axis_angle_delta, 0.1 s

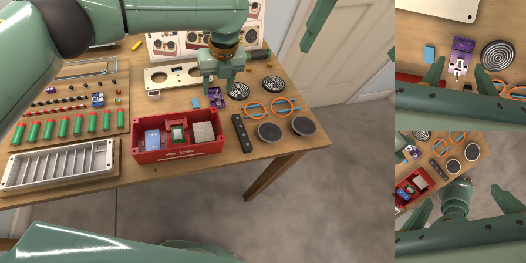R 453 -159 288, 0 0 -100, 0 -100 0, 110. L 578 22 48, 0 1 -100, 32 -95 -1, 56. Base. Camera 183 12 446, 52 9 -85, 17 -99 0

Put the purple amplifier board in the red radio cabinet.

right position: 0.0 0.0 0.0
left position: 0.0 0.1 -0.2; rotation: -0.21 -0.98 -0.04 0.4
base: 0.0 0.0 0.0
